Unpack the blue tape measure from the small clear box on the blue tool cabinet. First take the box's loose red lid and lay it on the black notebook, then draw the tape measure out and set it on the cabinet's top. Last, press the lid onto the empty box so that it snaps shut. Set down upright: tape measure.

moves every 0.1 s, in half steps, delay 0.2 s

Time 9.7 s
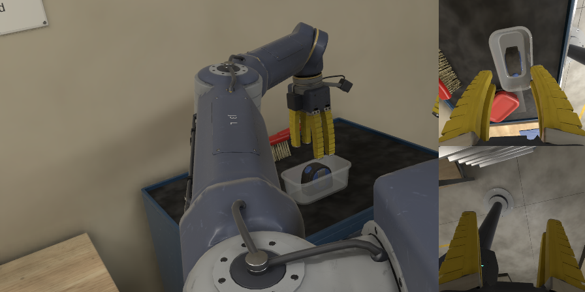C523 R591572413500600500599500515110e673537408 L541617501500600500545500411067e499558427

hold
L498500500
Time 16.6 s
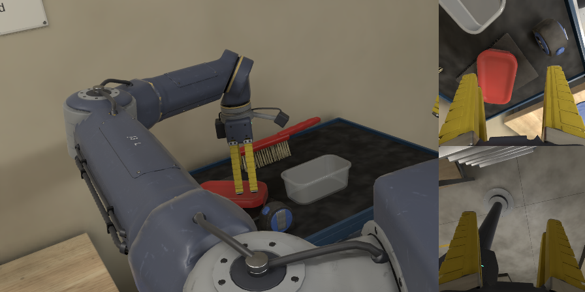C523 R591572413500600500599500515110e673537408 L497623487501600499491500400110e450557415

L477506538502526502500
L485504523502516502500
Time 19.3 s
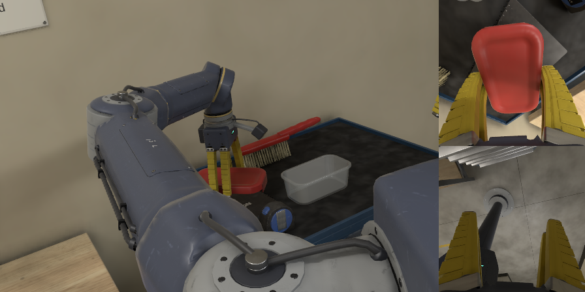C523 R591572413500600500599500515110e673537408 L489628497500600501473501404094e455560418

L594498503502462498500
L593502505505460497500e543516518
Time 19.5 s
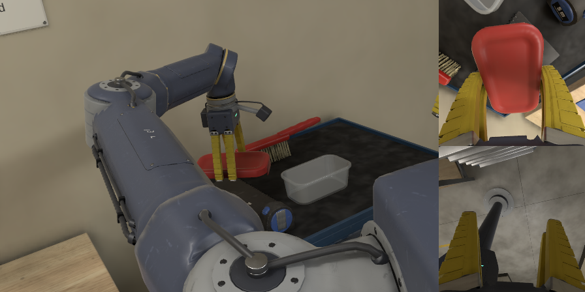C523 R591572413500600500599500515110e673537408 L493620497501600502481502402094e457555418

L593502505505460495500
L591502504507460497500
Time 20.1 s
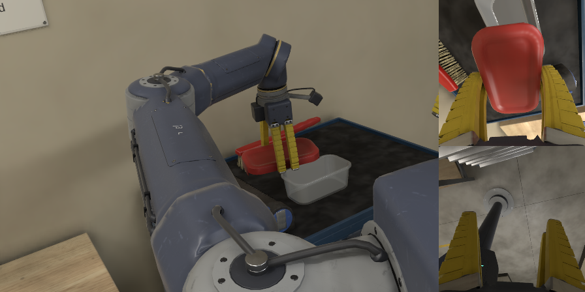C523 R591572413500600500599500515110e673537408 L522620498501600507523507403094e472558423

L554518504505476497500
L532524503502486498500
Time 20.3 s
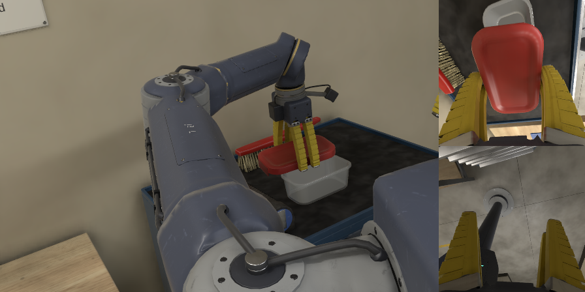C523 R591572413500600500599500515110e673537408 L531620498501600509536508407094e477559425

L514518501
hold
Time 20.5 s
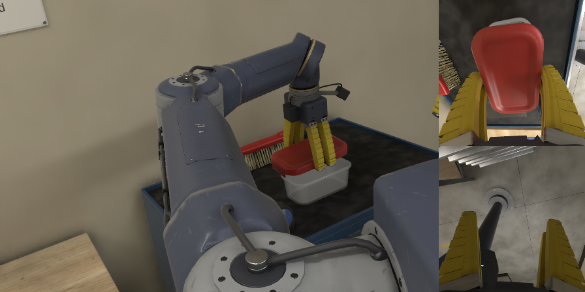C523 R591572413500600500599500515110e673537408 L538622499501599511546509412094e483561426

hold
L500500500
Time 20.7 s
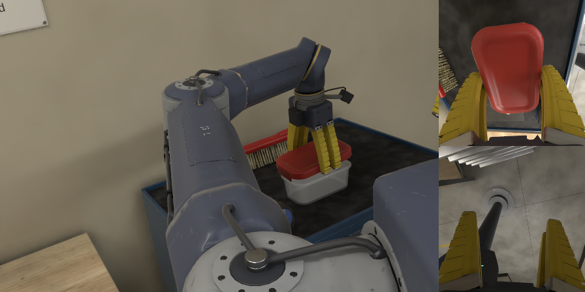C523 R591572413500600500599500515110e673537408 L539624499501599511547509412094e483562426

L500502500
L502510498500498500500
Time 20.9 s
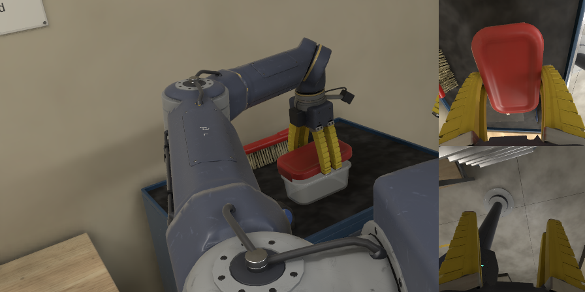C523 R591572413500600500599500515110e673537408 L539624499501599511547509412094e483562426

L503518497
L504518499
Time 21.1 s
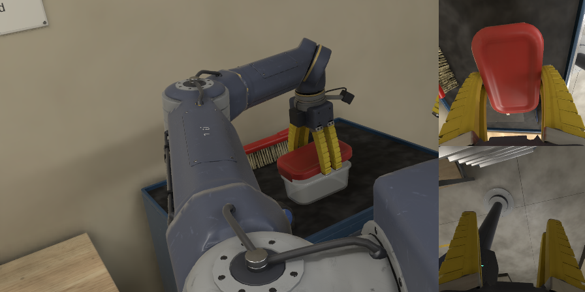C523 R591572413500600500599500515110e673537408 L539624499501599511547509412094e483562426

L504512501
L505506503
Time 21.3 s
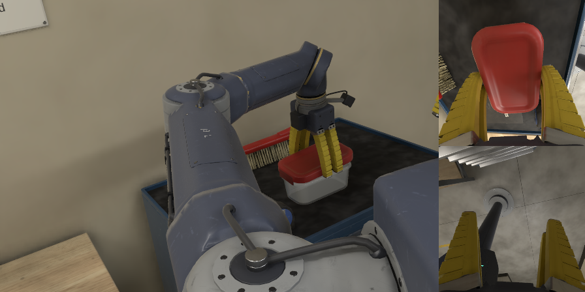C523 R591572413500600500599500515110e673537408 L539626498501599511548509413094e483563426

L509504504502500502500
L509506504500500508500
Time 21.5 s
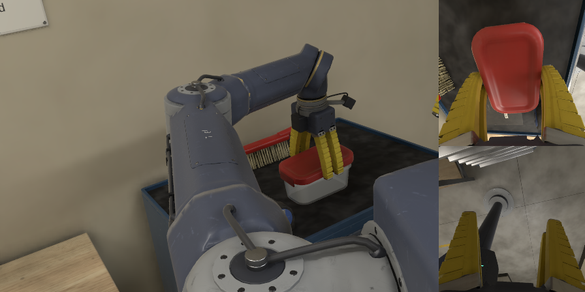C523 R591572413500600500599500515110e673537408 L540627498501599511548509413094e484564426

L505508503501500513500
L502506502504498511500
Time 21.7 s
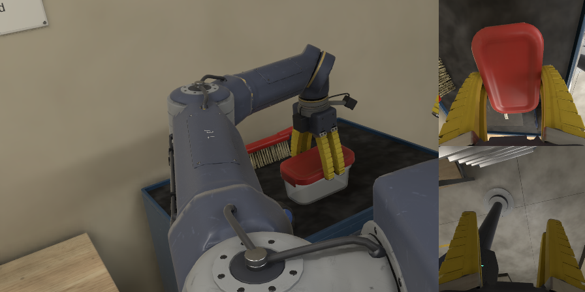C523 R591572413500600500599500515110e673537408 L541628499500599511548510413094e485564426

L500506500506500508500
L497504505505500503500
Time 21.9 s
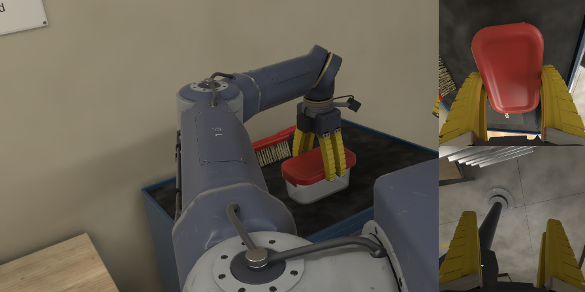C523 R591572413500600500599500515110e673537408 L541629499495599511547512413094e488563427

L494504509
L494504509495500497500
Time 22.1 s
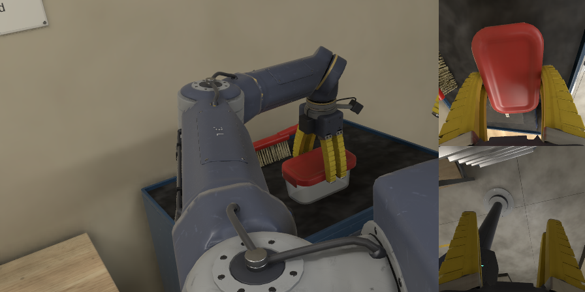C523 R591572413500600500599500515110e673537408 L541629499493599514547516413094e489563427

L496506507491500496500
L497506505489500493500
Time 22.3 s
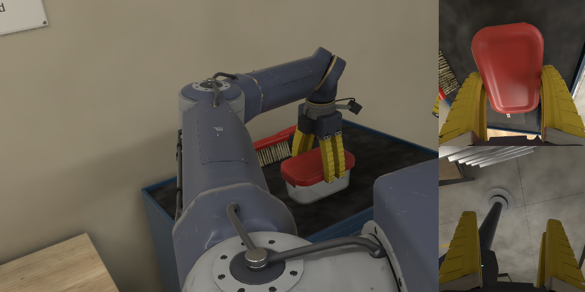C523 R591572413500600500599500515110e673537408 L540629500493599514547515413094e489563427

L499506504489500493500
L499506504491500494500
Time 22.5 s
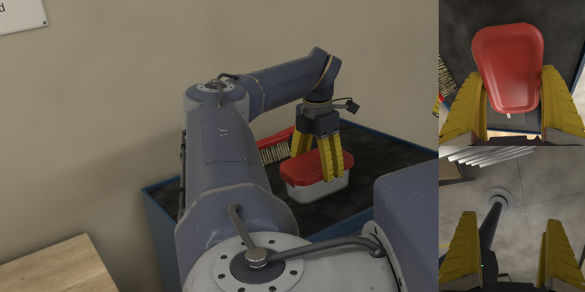C523 R591572413500600500599500515110e673537408 L540630501495599510548511413094e490564427

L499506504491500496500
L498506502493500496500
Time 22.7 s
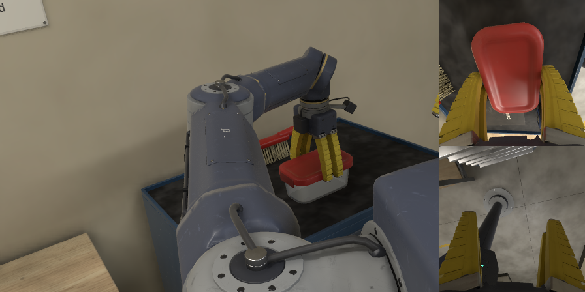C523 R591572413500600500599500515110e673537408 L540631501498600505548505412094e493565427

L500508500495500497500
L498512500
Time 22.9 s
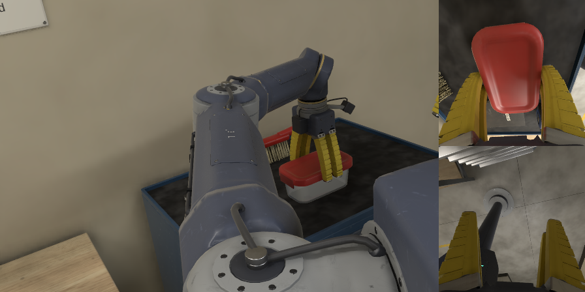C523 R591572413500600500599500515110e673537408 L540631502499600503548503412094e494566427

L498514500
L498518500
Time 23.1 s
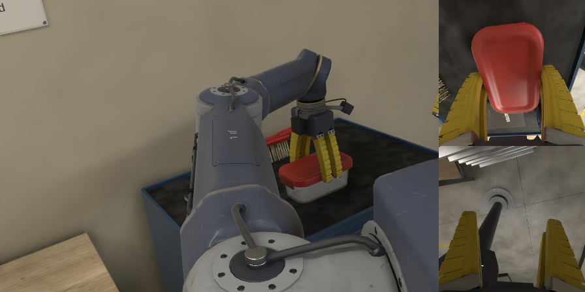C523 R591572413500600500599500515110e673537408 L540632502500600501548501412094e495567427

L498520500
L498520500
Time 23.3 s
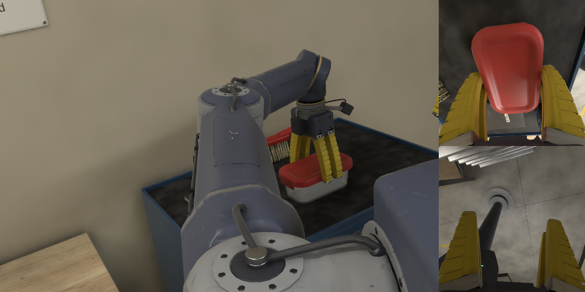C523 R591572413500600500599500515110e673537408 L540633502500600501548501412094e496567427

hold
hold
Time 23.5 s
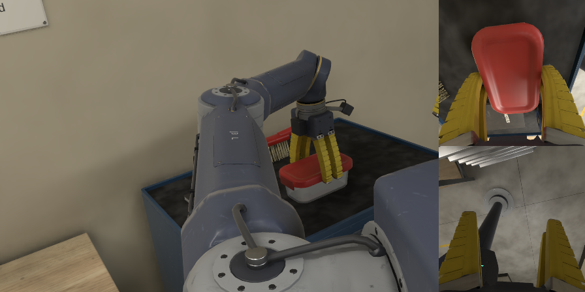C523 R591572413500600500599500515110e673537408 L540633502500600501548501412093e496567427

L498512500
L498504500500500500514
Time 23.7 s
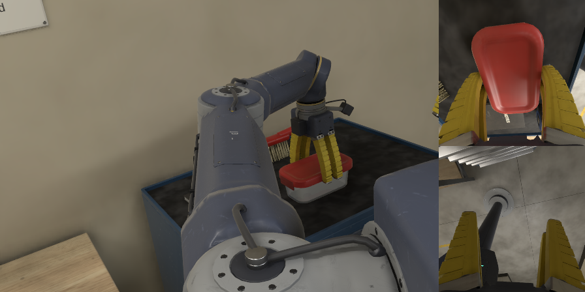C523 R591572413500600500599500515110e673537408 L540633502500600501548501412093e496567427

hold
L498504500
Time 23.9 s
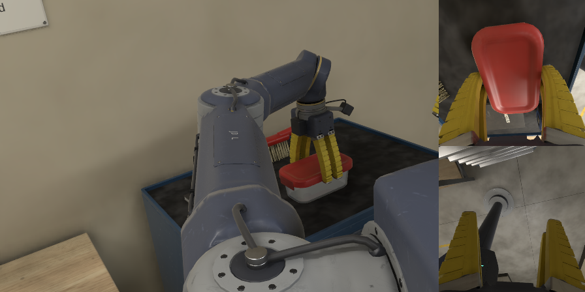C523 R591572413500600500599500515110e673537408 L540633502500600501548500412093e496567427

hold
hold
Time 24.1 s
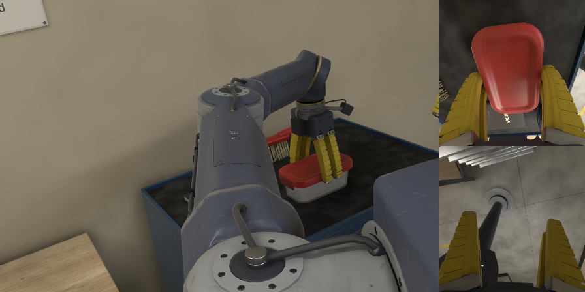C523 R591572413500600500599500515110e673537408 L540633501500600500548500412097e496567427

hold
L500494500
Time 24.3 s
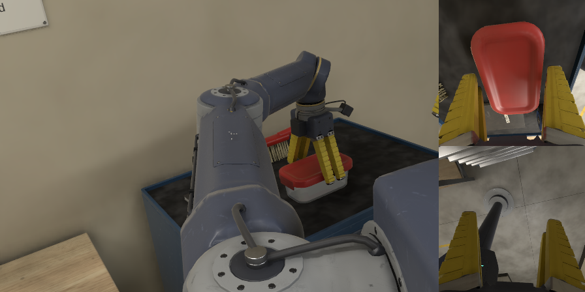C523 R591572413500600500599500515110e673537408 L539633501500600501548500412110e496567427

L500472502
L498446500
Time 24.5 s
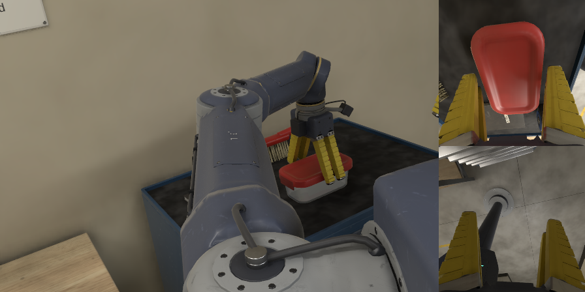C523 R591572413500600500599500515110e673537408 L539633501500600501548500412110e495567427

L497422485
L494414470
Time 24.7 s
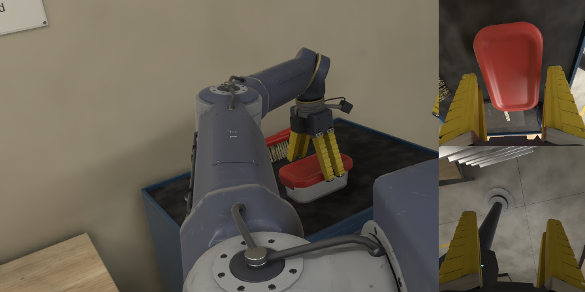C523 R591572413500600500599500515110e673537408 L539630502500600501548501412110e495566427

L491420457
L491434451
